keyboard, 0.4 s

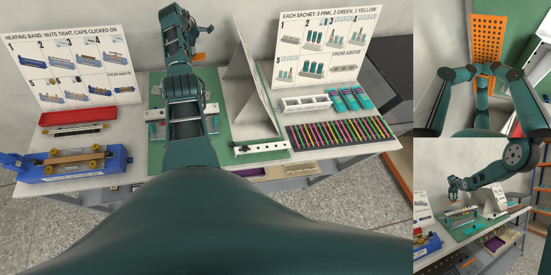R -80 530 683, -3 97 24, -39 21 -90, 3, tips 0 -8 152, 6 4 152, -12 7 154. Base. Head -7 62. Camera 671, 0 88 47, 100 0 0

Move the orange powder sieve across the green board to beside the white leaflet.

> r33 x3
